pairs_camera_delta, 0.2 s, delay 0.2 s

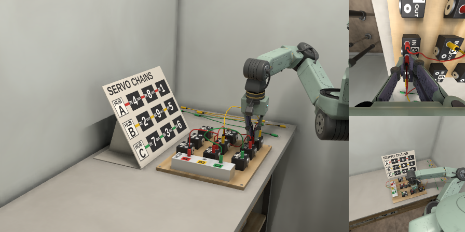R 278 68 1509, 4 90 44, -91 -15 39, 9. Base. Camera 604, 3 -95 -30

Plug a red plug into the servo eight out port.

position x=+0 y=+12 z=+5 rotation rx=+0.0 ry=+0.0 rz=-0.1 grip=-4 | base forward=+0 left=+0 turn_left=+0.0
